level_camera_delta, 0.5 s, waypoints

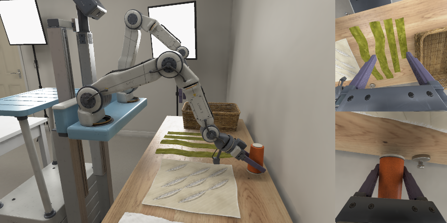R 355 444 748, 82 57 -3, 4 0 100, 55. L 79 262 1138, 1 100 -1, 30 1 96, 80. Camera 1374, 0 28 96, 100 1 0

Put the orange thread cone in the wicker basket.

R430425604500443500490 L533469455494561495500
